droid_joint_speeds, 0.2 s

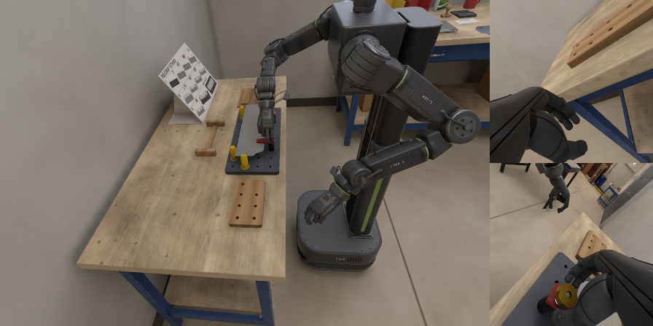R joints 61 20 -89 110 62 -54 -1, 349 100 935, 0 0 -100, 0 100 0, 37, tips 13 15 104, 20 64 105, 5 64 105, -9 34 55, -18 33 49. L joints -61 8 31 130 14 -31 23, 193 423 847, 14 9 -99, -85 -50 -17, 22, tips 13 -22 104, 20 -57 105, 5 -57 105, -8 -34 55, -18 -33 50. Torso joints 807. Base. Camera 278 945 1593, 16 -72 -68, -99 -12 -11

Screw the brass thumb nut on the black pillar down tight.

[0.01, -0.01, 0.00, -0.01, 0.00, 0.00, 0.00, 0.54, 0.000, 0.000, 0.000, 0.000, 0.000, 0.000, 0.000, 0.000, 0.000, 0.000, 0.000, 0.000, 0.000, 0.000, 0.005, 0.00, 0.00, 0.00, 0.00, 0.00, 0.00, 0.00, 0.73, 0.000, 0.000, 0.000, 0.000, 0.000, 0.000, 0.000, 0.000, 0.000, 0.000, 0.000, 0.000, 0.000, 0.000, 0.000, 0.000, 0.000, 0.000, 0.00]
